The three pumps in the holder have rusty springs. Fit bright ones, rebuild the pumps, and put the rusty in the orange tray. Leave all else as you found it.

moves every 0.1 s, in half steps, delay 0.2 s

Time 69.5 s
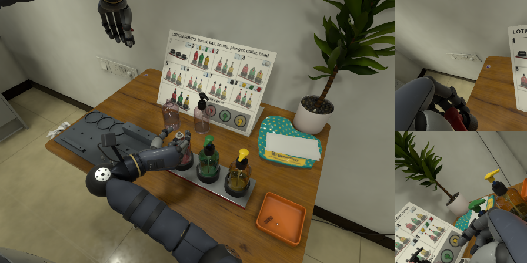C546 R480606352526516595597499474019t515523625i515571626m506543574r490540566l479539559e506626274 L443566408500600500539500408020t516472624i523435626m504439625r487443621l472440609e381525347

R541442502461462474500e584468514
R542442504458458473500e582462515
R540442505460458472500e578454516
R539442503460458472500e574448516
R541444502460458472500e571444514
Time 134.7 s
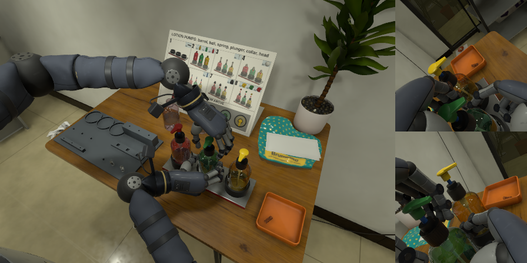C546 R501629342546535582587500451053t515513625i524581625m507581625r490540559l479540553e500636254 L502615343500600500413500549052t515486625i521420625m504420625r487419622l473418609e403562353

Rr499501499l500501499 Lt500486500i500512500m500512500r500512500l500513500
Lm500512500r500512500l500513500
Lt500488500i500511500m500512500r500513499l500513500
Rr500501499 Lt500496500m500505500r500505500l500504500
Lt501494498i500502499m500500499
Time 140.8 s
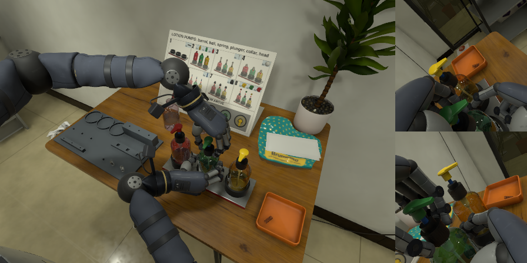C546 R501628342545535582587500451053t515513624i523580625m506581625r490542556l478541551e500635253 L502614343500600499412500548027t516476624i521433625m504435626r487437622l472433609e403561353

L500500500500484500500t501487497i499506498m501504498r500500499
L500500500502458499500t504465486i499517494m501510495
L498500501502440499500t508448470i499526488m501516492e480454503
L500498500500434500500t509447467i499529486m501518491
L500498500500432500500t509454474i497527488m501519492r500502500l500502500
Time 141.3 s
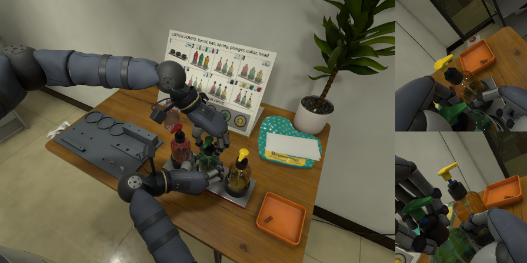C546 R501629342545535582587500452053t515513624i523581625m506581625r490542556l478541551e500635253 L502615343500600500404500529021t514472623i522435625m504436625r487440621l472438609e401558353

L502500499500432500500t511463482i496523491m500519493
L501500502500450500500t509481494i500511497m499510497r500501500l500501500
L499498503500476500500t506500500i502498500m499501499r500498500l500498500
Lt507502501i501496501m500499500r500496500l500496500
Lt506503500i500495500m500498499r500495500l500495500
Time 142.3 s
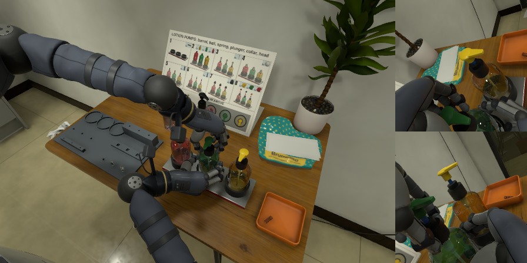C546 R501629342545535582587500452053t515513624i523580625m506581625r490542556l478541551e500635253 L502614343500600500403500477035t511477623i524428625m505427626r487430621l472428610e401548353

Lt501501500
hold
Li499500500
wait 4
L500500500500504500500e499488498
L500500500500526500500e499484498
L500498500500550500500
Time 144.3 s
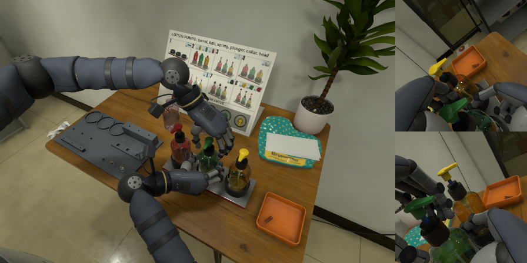C546 R501628342545535582587500451053t515513624i523580625m506581625r490542556l478541551e500635253 L502614343500600500412500548052t515486624i521420625m504420626r487420621l472418609e403564353

Li500512500m500512500r500512500
Lt500489500i500513500m499513500r500512500l500511500
Lt500490500i500506500m499506500r500510500l500511500
Lt500492500i500501500m500506500r500504500l501506500
Lt501496499i500505499m500502499r500506500l501506500
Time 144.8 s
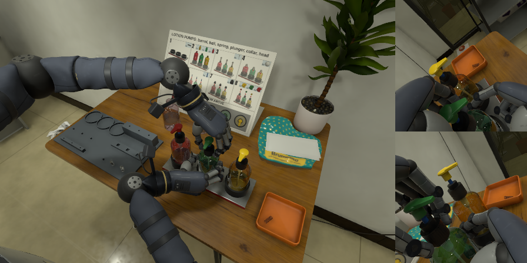C546 R501628342545535582587500451053t515513624i523580625m506581625r490542556l478541551e500635253 L502614343500600500412500548027t515475624i521433626m504433626r487432621l472429610e403564353

Lt502485495i500512497m501505498
Lt502480492i499515495m500506496
Lt502480493m500506497
L500500500500496500500t502478493i499516495m500508497r500503500l500503500
L500500500500472500500m501507498
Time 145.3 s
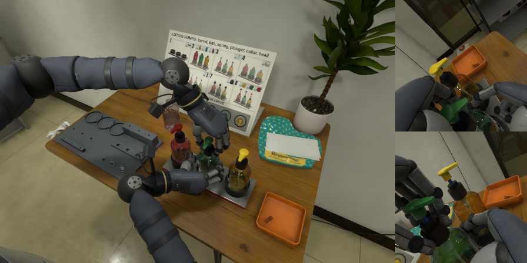C546 R501628342545535582587500451053t515513624i523580625m506581625r490542556l478541551e500635253 L502614343500600500412500548022t515472624i521434626m504436625r487441621l473438610e403564353

L500500500500442500500
L500500500500426500500
L499498498500424500500t507476493m500508498e485484501
L499498498500422500500t511472490i498516495m500510496e496516499
L500500500500418500500t514469488i498517494m500512495
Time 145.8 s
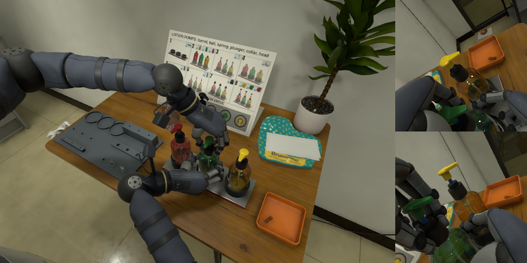C546 R501629343545535582588500452053t515513624i523580625m506581625r490542556l478541551e500635253 L502615343499600500401500515021t509472624i522436625m504436626r487444621l473441610e399559354

L501500504503412501500t517469489m500513495
Rt507543487m499478494 L501498502503406501500t520470489i498514495m500514495
L501500502501402502500t520469488
L502500499500400500500t511469488i498518494m501510496e577504485
L502500499500400500500t503471489i499520493m501508497
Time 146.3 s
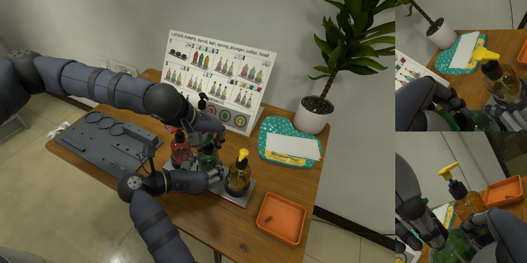C546 R501629342545535582588500452053t514513624i524580625m507581625r490542556l478541551e500635253 L502614343500600500418500442021t513472624i522436626m503436626r487444621l473441610e404561353

L501500497501402502500t500472490m501507497
L501500497499402503500t499475490i499520493m501506497e588496468
L501502497501426502500t500487497i499509498m500503499e565480474
L501502497501462502500t502500500i499500500m500501500
L499500498499492503500t502501500i500498500m500499500r500498500l500498500
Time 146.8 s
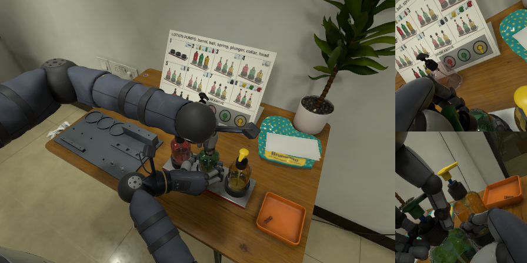C546 R501629342545535582587500452053t515513624i523580626m506581625r490542556l478541551e500635254 L502614343501600500495500400020t519471624i521434626m503438626r487444621l473441610e424563347

L497502499498508501500t502502500i500497500m500498500r500496500l500496500
L500502500500538500500t502502499i500496499m500496499r500495500l500495500
L500502500500576500500t499507499i500493499m500490499r500488500l501490500e437484527
L500500500500602500500t497514500i500487499m501483499r500483500l500483500
L498498501498610501500t495511500i500490500m501487500e407484530
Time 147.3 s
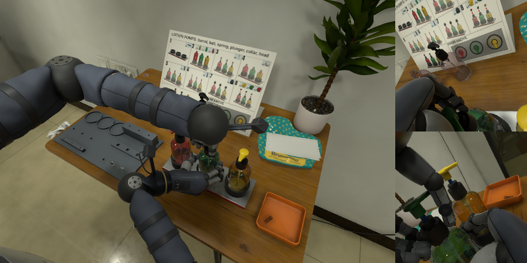C546 R501629342545535582587500451053t516513624i523580626m506581625r490542556l478541551e500635253 L502614343500600500500500400027t521475624i521431626m503435626r487440621l473438610e426560346

L497498499497612499500i500495500r500489500l499488499
L499498498497610499500e419494517
Re499492498 L500498500499600498500t499500500e441478509
Re497492499 L500498500499586498500e465458504
Rt503543487 L501498502499574498500e481458501
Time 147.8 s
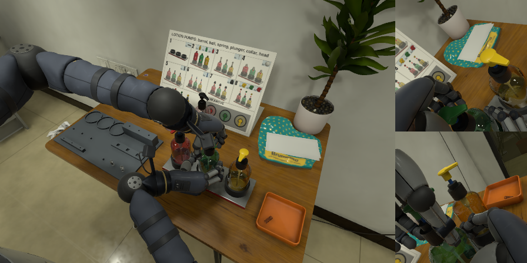C546 R501628342545535582587500452053t516513624i523580626m506581625r490542556l478541551e500636254 L502615343498600500417498444053t516487624i521419625m504420625r487421621l472418609e404557353

L503498501499570496500t499500500
L501498504497570497500
L501498502497570499500
L500498500500572500500
L502500499500580500500
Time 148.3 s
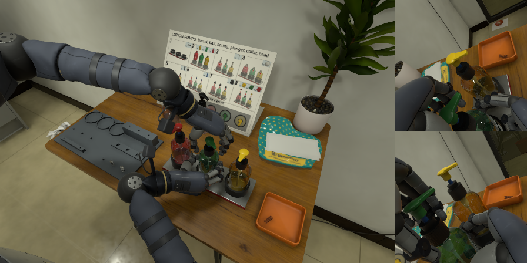C546 R501628342545535582587500451053t515513624i523580626m506581625r490542556l478541551e500635253 L502614343499600500401499512053t515487624i521419625m504419625r487420621l472417609e400553353

L502500499500590500500e562536488
L500500500500600500500
L500500500500606500500
L502502499500610500500e615496460
L502500499500608500500t500497500i500502500m500502500r501502500l500504500
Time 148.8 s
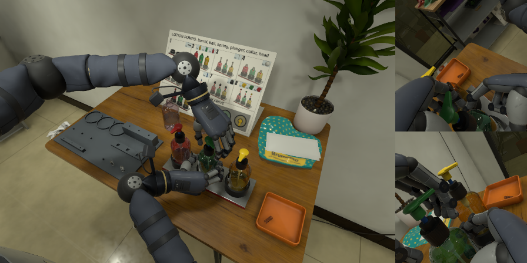C546 R501628342545535582587500451053t515513624i523580626m506581625r490542556l478541551e500635253 L502614343499600500438500578053t515487624i521419625m504419625r487420621l472417609e412564351

L500498500500582500500t500489500i500511500m500511500r501511500l500512500
L500498500503544501500t500488500i500512500m500512500r500512500l500513500
L499500503503516501500t500489500i500512500m500512500r500512500l500513500
L499502503503502501500t500491500i500511500m500511500r500510500l501505500
L498502501t500491500i500506500m500505500r500505500l501505500
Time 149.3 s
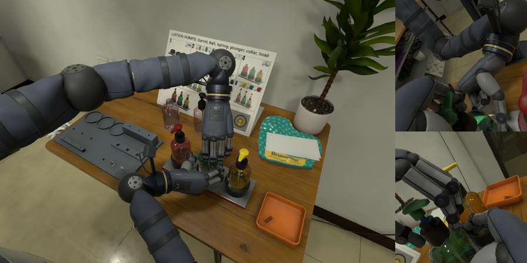C546 R502628342545535582587500451053t515513624i523580626m506581625r490542556l478541551e500635253 L502614343500600499511501599035t515479624i521428626m504428625r488429621l472428609e436563341

L500500500t500503500i500500499m500505500r500504500l500504500
Lt501492498i500507498m500501499r500504500l500506500
Lt502480494i500513496m500504498
L498500501500496500500t502475492i499515496m500505498l500502500
L500500500500466500500t502479493i499513496m500505498
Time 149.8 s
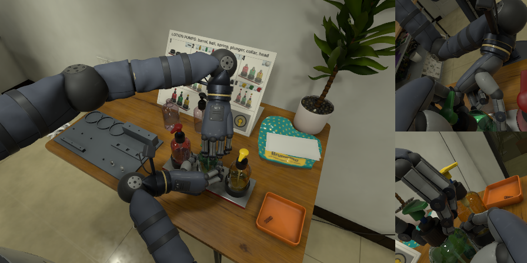C546 R501629342545535582587500451053t515513624i523580626m506581625r490542556l478541551e500635254 L502614343500600500512500599024t515475625i521434625m504437626r488439622l472437609e436563341

L500500500500426500500t502478493i499516496m500507498r500502500l500501500e421508541
L498500501500404500500t503476492i499518495m501509497
L496500501500398500500t504473490i499519494e392500542
L500500500501398497500t505471489i498519493m501509496
L500500500501398497500e409476525
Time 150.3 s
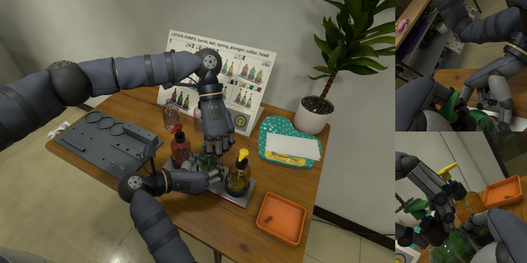C546 R501629342545535582587500452053t515513624i523580626m506581625r490542556l478541551e500635253 L502614343499600500468499595021t514472624i522435626m504436625r488442622l472440609e423564347

L500500500499406498500
Re501500502 L500500500499416498500e452440509
L500500500500424500500
L499500498500428500500
L499500498500432500500e497456497
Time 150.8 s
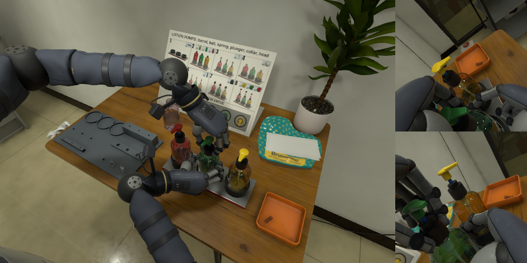C546 R501629342545535582587500452053t515513624i523580626m506581625r490542556l478541551e500635253 L502614343500600500407500536021t515472624i520435626m504437625r488443622l472440609e402556353

L499500498500432500500e500498500
L500500500501426502500e507524502
L501500502501418502500
L503500501500410500500
L502500499500402500500e566500489
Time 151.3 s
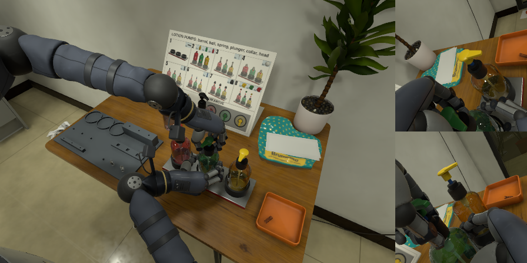C546 R501628342545535582588500452053t515513624i523580626m506581625r490542556l478541551e500635253 L501614343500600500404500472021t515472624i520435626m504437625r488443622l472440609e401549353

L502500499501398502500
L500502500501396502500e587500477
L499502498501396502500
L499500498499396504500
L499500498499398504500e584522463
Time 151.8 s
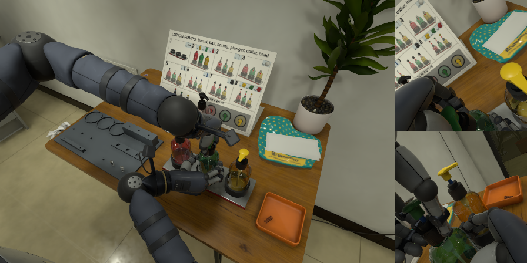C546 R501629342545535582587500451053t515513624i523580626m506581625r490542556l478541551e500635253 L502614343501600500460500408021t515472624i520435626m504437625r488443622l472440609e417551350

Re497500499 L499500498499398503500t503472489m500508497
L499500498499422503500t501486496i500509498m500504499e557520469
L499502498499460503500t500501500i500499500m501500500
L499500498500492500500t500502500i500498500m500498500r500498500l500498500
L499500498500508500500t501502500i500497500m500497500r500496500l500496500
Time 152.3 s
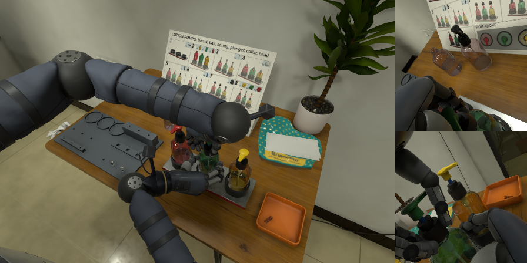C546 R501629342545535582587500452053t514513624i523580626m506581625r490542556l478541551e500635253 L502614343500600500545500411021t515472624i520435626m504437625r488443622l472440609e436556341

L500500500500536500500t501503500i500496500m500496500r500495500l500495500
L500500500498572501500t501507500i500493500m500491500r500488500l499487500
L498500501498598501500t500512500i500488499m500486500r500483500l499484501
L498500501500604500500m500489500l500484500e414498540
L499500498499604498500t500506500r500489500
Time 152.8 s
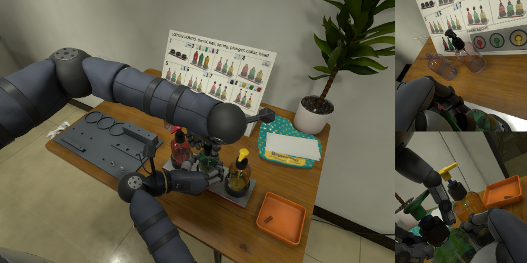C546 R501628342545535582587500452053t515513624i523580626m506581625r490542556l478541551e500635253 L502614343500600500524500403032t515477624i521429626m504431625r488436622l472433609e432555343

L499500498499606498500
L500498500499606498500r500497500e413496523
Re501500502 L500498500499606498500
Re501506504 L500500500499598498500e436494511
L498502501497590499500e461474504
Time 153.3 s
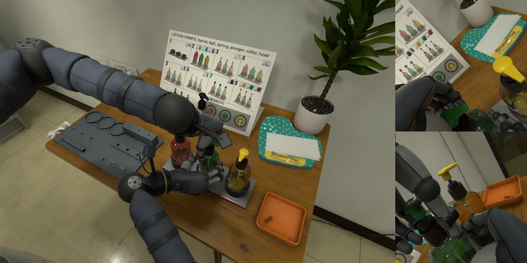C546 R501628342545535582587500451053t515513624i523580626m506581625r490542556l478541551e500634253 L502614343499600500434499425053t515487624i521420625m504420625r488419622l472418609e410554352

L501496502497582499500e480450499
L503496501499574498500
L503496501499570498500
L501500502497568499500
L499500504497574499500
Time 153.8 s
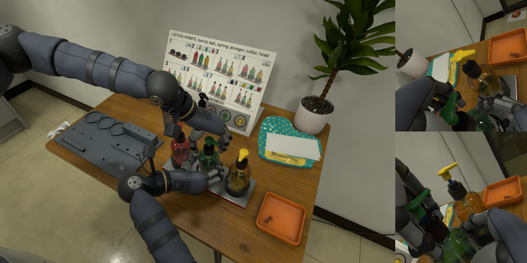C546 R501628342545535582587500452053t515513624i523580626m506581625r490542556l478541551e500635254 L502614343499600501400499497053t515487624i521419625m504420625r488419622l472418609e400548353

L501500502500580500500e535546496
L502500499500588500500
L502500499500596500500
L502500499500604500500e592520473
L500500500500606500500
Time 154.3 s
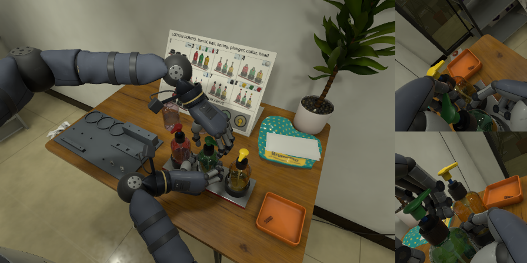C546 R501628342545535582587500452053t515513624i523580626m506581625r490542556l478541551e500636254 L502614343499600500422499562053t515487624i521419625m504420625r488419622l472418609e407560352

L502500499500606500500
L501502497502606499500e614488444
L500500500503590501500t500492500i500508500m500508500r500508500l500508500
Rt503543487i498477495 L498498501503556501500t500487500i500512500m500512500r500512500l500512500
L498500501503524501500t500488500i500512500m500512500r500512500l500512500
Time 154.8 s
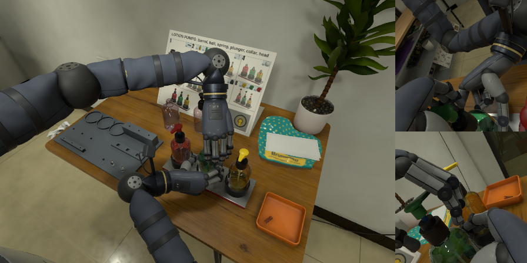C546 R501628342546535582587500451053t515513624i523580626m506581625r490542556l478541551e500635254 L502614343501600499507501600053t515487624i521419625m504420625r488419622l472418609e434563342

Lt500489500i500511500m500512500r500512500l500512500
Lt500490500i500509500m500505500r500505500l500505500
L501500502501498502500t500501500i500499500m500506500r500505500l501505500
Lt501491497i500505498m500502498r500504500l501503500
Lt502479493i500511496m500505497
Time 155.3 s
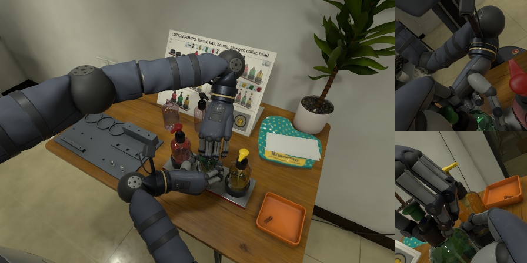C546 R501628342545535582587500451053t514513624i523580625m506581625r490542556l478541551e500635253 L502614343500600499532500595024t515474625i521433626m504436626r488436622l472435609e442561337

Lt503473491i500515496m500506497
L500498500502480499500t502480494i499512497m500505498
L500500500502440499500t502480493i499514496m501507498r500501500l500501500e437500544
L498500501500408500500i499516496
L496498501500396500500t503477492i499517495m501508498
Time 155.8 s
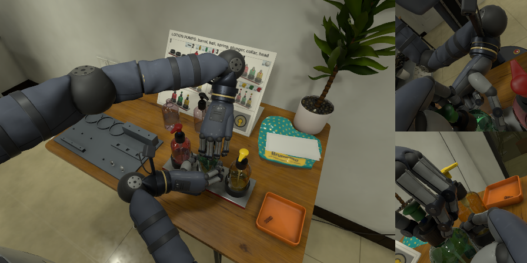C546 R501628342545535582587500451053t514513624i523580625m506581625r490542556l478541551e500635253 L502614343500600500526500597021t515470624i522433626m503436625r488440622l473438609e441562338

L498498501499394498500t504474490i499518494m500509497
L500500500499394498500t505472489i499518494e390496536
L502500499499398498500
L500498500499404498500e423464517
Re500500500 L500498500499410498500i498518494e444436510
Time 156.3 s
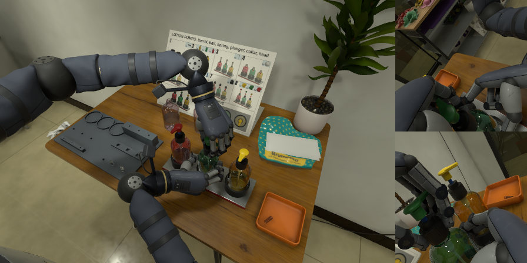C546 R501628342545535582588500452053t514513624i523580625m506581625r490542556l478541551e500635254 L502614343499600500440499580020t514471624i522434626m504437625r488441622l473438609e413562351

L501500497499422498500t505475491i498517494m501507497
L501500497500432500500t506472489i498518494
L502498499500436500500t505475491i499517495
L500500500500436500500t504480494i499514496m501505498e508454493
L499500498500434500500t504478492i499515495e504496499
